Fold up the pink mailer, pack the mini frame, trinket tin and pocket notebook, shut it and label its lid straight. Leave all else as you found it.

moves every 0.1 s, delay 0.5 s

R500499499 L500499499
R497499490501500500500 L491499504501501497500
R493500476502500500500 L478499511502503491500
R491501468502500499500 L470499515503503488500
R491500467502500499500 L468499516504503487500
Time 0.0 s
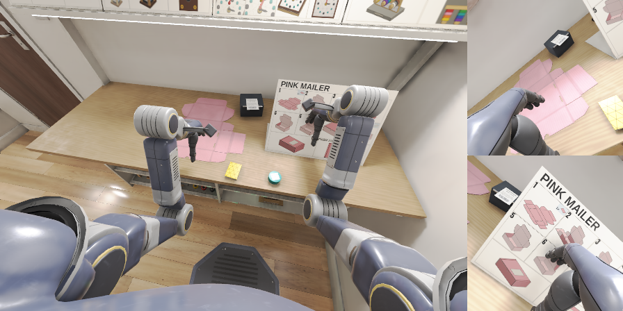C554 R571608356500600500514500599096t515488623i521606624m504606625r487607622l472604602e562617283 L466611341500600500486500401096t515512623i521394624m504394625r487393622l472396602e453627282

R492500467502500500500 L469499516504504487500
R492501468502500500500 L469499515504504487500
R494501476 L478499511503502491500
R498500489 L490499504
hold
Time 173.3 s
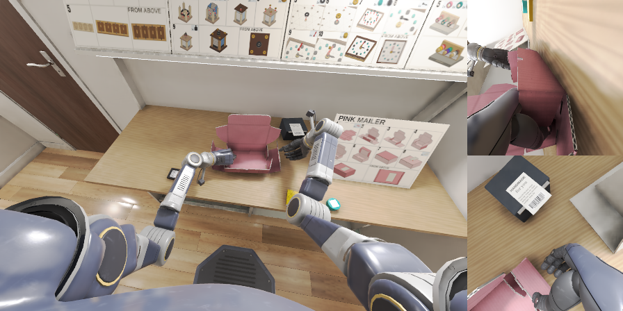C553 R559654367423563510563571532040t515520624i521574625m504577625r487575622l473578610e551619283 L492669372516562577401505516000t515457622i524444626m506447624r489457556l478458551e441633265

R486503500i500501500m500499500
R486501500499499501500t499494501 Lt504467481i497524488m499519488
R486496500500500500500t499495501
R486492500500501499500 Li497523489
R487492500500501497500t500499500 Li495520490
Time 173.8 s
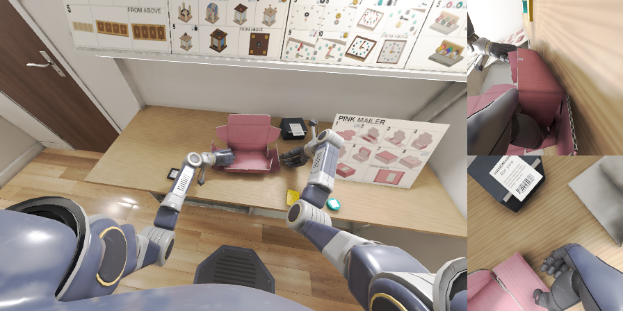C553 R557660363418556509556577531029t515527624i521570626m504573625r487572622l473575610e550621279 L492670372516563576401505516000t514456622i521443626m506447624r489457556l478458551e441633265

R487492500501501496500t500501500
R486493500501501494500 Lt503466480i495518492
R485494501501502492500 Lt505464478i490521490m499517490
R485497501501504489500t500501500
R486499500501505486500
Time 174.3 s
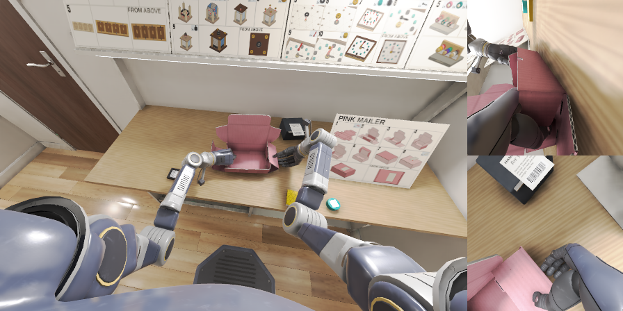C553 R550658363419558510558576530036t515520625i521572625m504572625r487572622l473575610e547622278 L492669372516562577401505516000t515457622i525444626m506447624r489457556l478458551e441633265

R487499500501505485500
R488500500502505484500i500498501
R490502500502505483500i500498500
R492504500502505483500
R494507500501505483500i500500499
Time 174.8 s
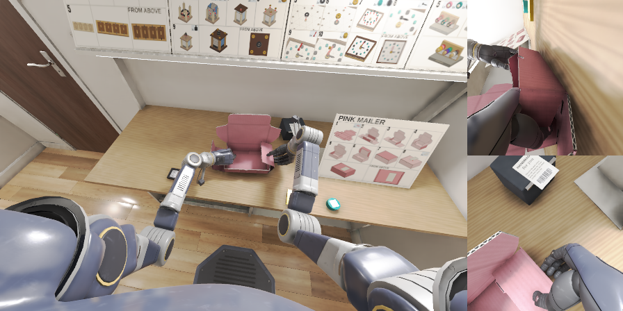C553 R543656364434573516574561528035t515521625i521572625m504572625r487572622l473575610e543624274 L492669372516562577401506516000t516457622i526445626m505448624r489457556l478458551e441633265

R495510500501506483500t502504499i500501500 Lm499518488
R494515500501506483500t503506499
R493520500501506482500t504507499
R494522501500504487500t505508500
R497524501498502493500t507508501
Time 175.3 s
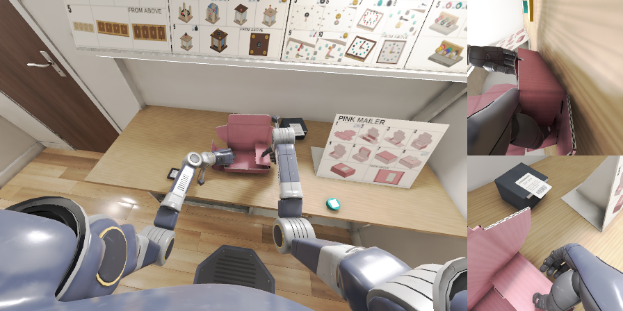C553 R540656365458588524590537522038t513518625i521570625m504572625r487572622l473575610e539626271 L492669373516562577401505516000t516457622i526445626m505448624r489457556l478458551e441633266

R500524502
Rt508506502
Rt509506502
R501517502t510505502 Lt505465479i493520490
R502509502t511505502
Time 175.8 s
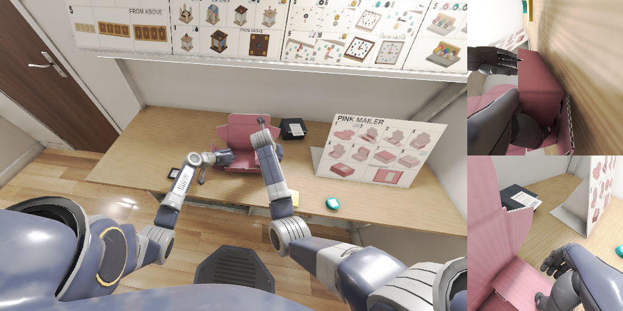C553 R539656366479593530597517517035t511521623i521571625m504572625r487572622l473575610e537625272 L492669374516561577401505516000t516457622i526445626m506448624r489457556l478458551e442633268

R502507503t510505501
Rt509505500
Rt505504499
Rt503504499
Rt501504499
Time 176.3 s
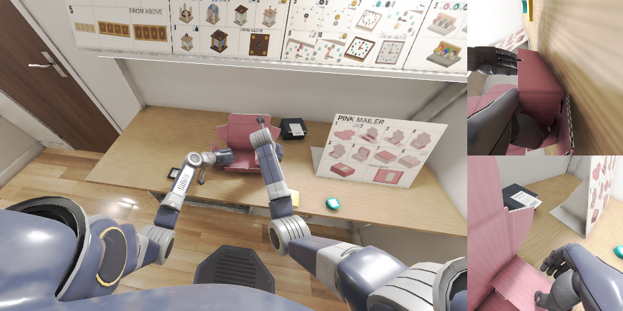C553 R539655365479594528597517516034t514522625i521571625m504572625r487572622l473575610e537625272 L492669373516561577401505516000t516458622i527445626m506448624r489457556l478458551e441633267

Rt500503499 Lt504465479i493519491
Rt498503499
Rt498503499 L502506499
Rt497503499 L501502499i496522489
Rt496503500 L500500500497502500500
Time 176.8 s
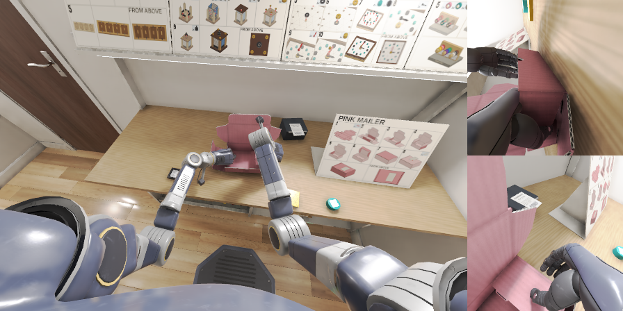C553 R538655365481594529598515516033t520523625i521571625m504572625r487572622l473575610e537625272 L492669373516561577401506516000t516458622i527445626m506448624r489457556l478458551e442633266

Rt496503500 L498499500493506499500
Rt495502500 L497500500490509499500i495519491m498519487
L496500499488510500500
Rt496501500 L496501499489509500500i496521490e489491524
Rt495501500 L498505499t505466480i500524488e493494514
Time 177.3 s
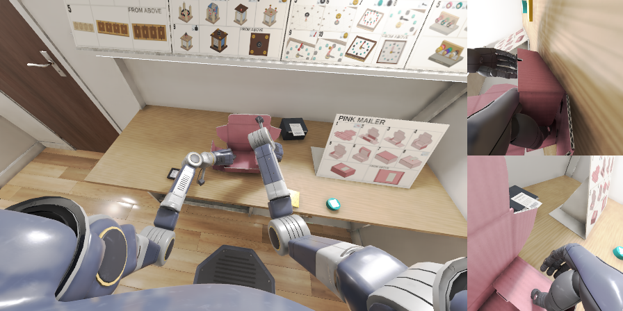C553 R538655365481594529598515516033t519523624i521571625m504572625r487572622l473575610e537625271 L492669372516563576401505516000t515457622i525445626m506447624r489457556l478458551e441633266

L499509498t504466480i499522489
Lt503465479i496518491
R502506498499500499500t494500500
Li495516493
Rt493500499 Li493511495
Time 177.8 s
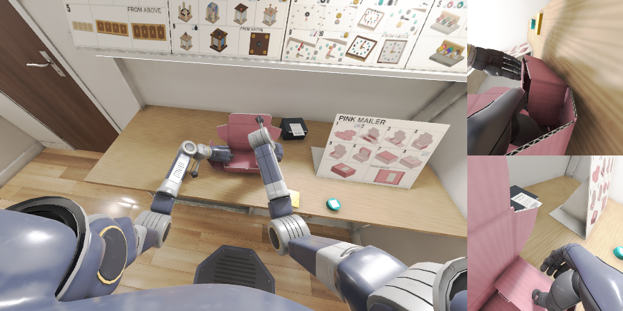C554 R538655365481594529598515515033t517523624i521571625m504572625r487572622l473575610e537625271 L490669372527574562405510529000t516458622i523445626m507448624r489457556l478458551e437629276

R502505497498499502500t493498499i500502500m500501500r500502500l500501500 Li494513494m498519488
R504504497498498507500t493497499 Li496518492
R506503497498497511500t493495500i500503500m500503501r500503500l500502500e501502497
R506501498498496513500t496496500 Li495516493m499519488
R507500499498494517500t498497500 Li494513495
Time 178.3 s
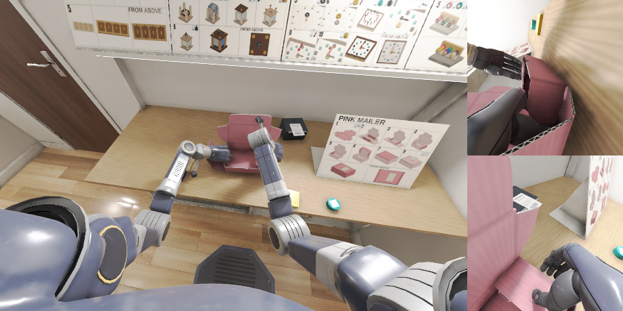C553 R539655365481594529598515515033t517523624i521571625m504572625r487572622l473575610e537625271 L490669372527573562405510529000t515458622i524445626m507447624r489457556l478458551e437630276

R512501498497491524500t502498500
R514501496496487528500t504500501 Lt504466480i495517493
R514501492495483526500t504501501
R510502486496478519500t503501500
R505501477497473505500t502501500 Li494514493
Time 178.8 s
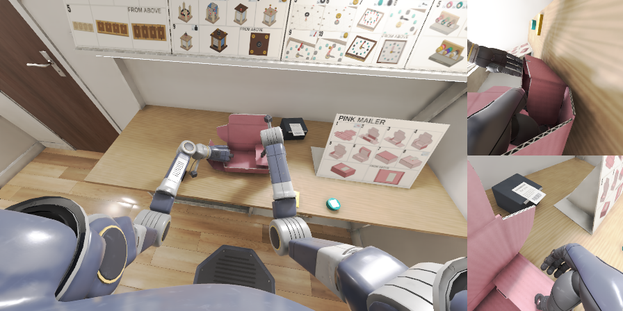C553 R540656364459588524591537521041t510518624i521575625m504575626r487575622l473577610e538625270 L490669372527574562405510529000t515457622i526445626m506447624r489457556l478458551e437630276

R501500472500472492500
R497501475505476482500
R494503480510484476500 Li495518492
R493505486515495474500
R492507491520503473500 Li497522490
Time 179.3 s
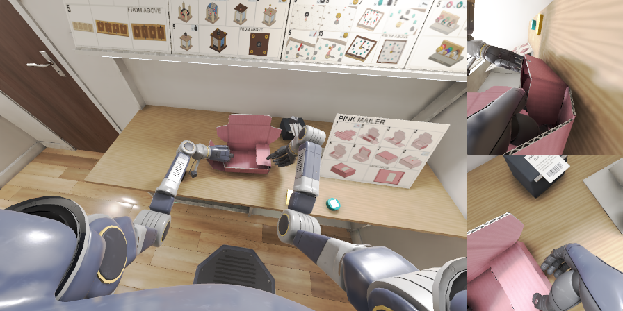C553 R544656356427568494559568544041t515519624i521575625m504575626r487576622l473577610e544624274 L489669372527574562405510529000t515458622i526445626m506448624r489457556l478458551e437630276

R493507494522506473500 L501506499i500525487
R494506498519506479500 Li499523488
R496503504510503489500 Li496518492
R499501508503501497500
R501501510
